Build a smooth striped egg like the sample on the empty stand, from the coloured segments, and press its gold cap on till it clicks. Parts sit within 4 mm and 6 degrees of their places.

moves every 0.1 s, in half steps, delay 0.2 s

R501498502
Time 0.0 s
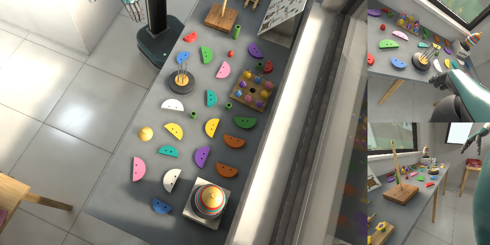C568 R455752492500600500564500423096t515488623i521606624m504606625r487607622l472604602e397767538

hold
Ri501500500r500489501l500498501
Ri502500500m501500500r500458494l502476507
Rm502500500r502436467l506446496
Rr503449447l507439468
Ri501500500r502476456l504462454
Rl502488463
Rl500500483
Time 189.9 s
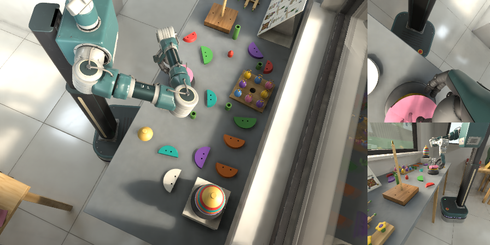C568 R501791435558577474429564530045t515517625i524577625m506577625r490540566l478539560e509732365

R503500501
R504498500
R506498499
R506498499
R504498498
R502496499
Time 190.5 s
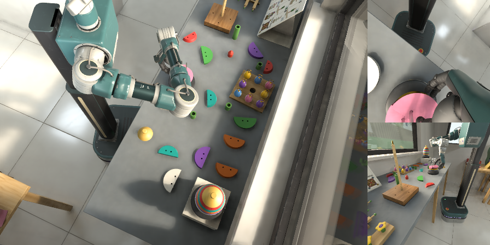C568 R502791434559576474430564530045t515517625i524577625m506577625r490540566l478539560e509732364

R500494500
R500494500
R500496500
R501494502i500499500m500498500
R499494503i500498500
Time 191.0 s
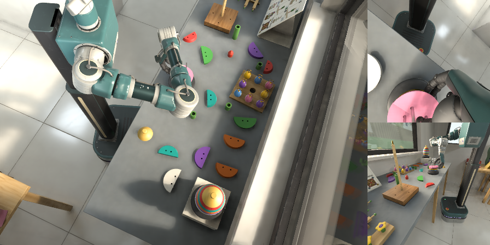C568 R503790434559577474430564530046t515517625i524578625m506578625r490540566l478539560e509731364

R498494501m501497500
Rm501496500
Ri500496500
Rm500495499
hold
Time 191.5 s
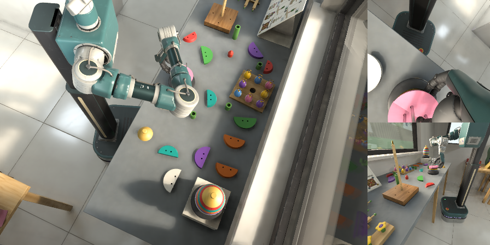C568 R503789434559577474430564530047t515517625i524578626m507579626r490540566l478539560e509731364

Ri499496500
R498502501i499496499m499495499
R498504501i499495499
R497504503
R494502505m500496499
R491500504m500497499
R487498506i500499500m500499499
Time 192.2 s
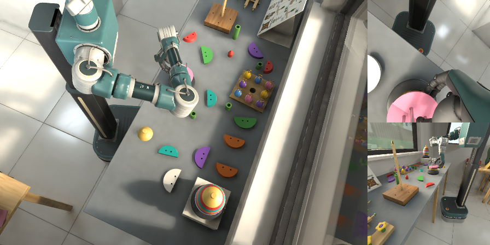C568 R502789434559577474430564530044t515517625i523575625m506575625r490540566l478539560e509731364

R482496508i501502500m500502500
R484494507m500503501
Ri500503501m500503501
hold
R498500501i500501500
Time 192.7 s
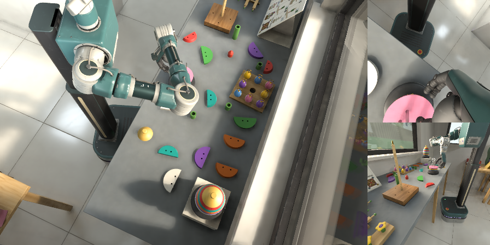C568 R499788436559576474430564530044t515517625i524576625m506576625r490540566l478539560e509732366

hold
R496492502501500502500t500495500i500504500m500505500
R496480502502500504500t500489500i500510500m500511500
R496464502503500507500t500489500i500511500m500511500
R497448503506500513500
R499436503509504520500
R503430501512510525500
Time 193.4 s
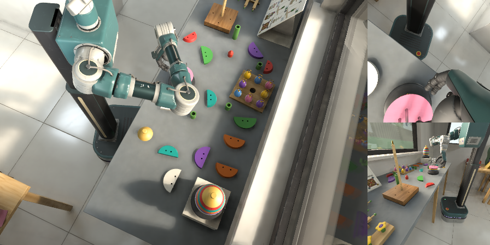C568 R499784436557579475428562531062t515508625i524585626m506586625r490540566l478539560e509730365

R508436498513514529500
R512446497515516528500
R513454494514520526500
R515460493513522525500
R517468494514524520500
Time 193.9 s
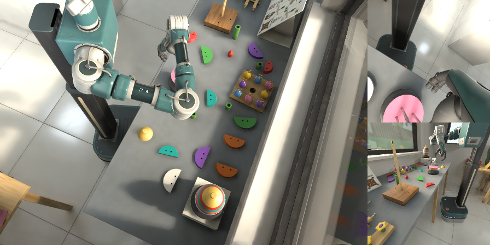C568 R500766436532593482419536547068t515505625i524589625m506588625r490540566l478539560e509727356

R521478493511530515500
R524488491507534510500
R526494490504534505500
R525498488503536503500
R525498488503536501500
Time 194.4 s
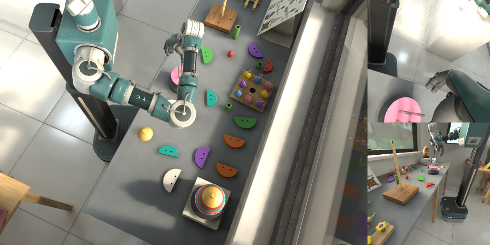C568 R504760433514598487429519568068t515505625i524589625m506588625r490540566l478539560e506729349

R525498488503536501500
R525498488505536502500e488496468
R525498488504536500500
R525498487504536500500
R525496488504536500500
